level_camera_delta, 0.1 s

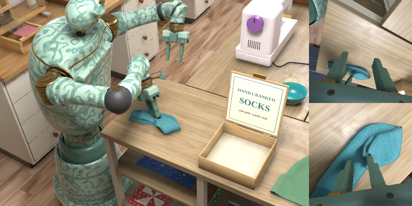R -80 1054 1231, 25 91 -34, 54 -42 -73, 26. L 12 950 1474, -13 91 -40, 95 0 -31, 46. Base. Camera 1945, -5 63 78, 100 8 0

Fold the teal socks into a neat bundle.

R480493512505487507500 L500500500 B500500500
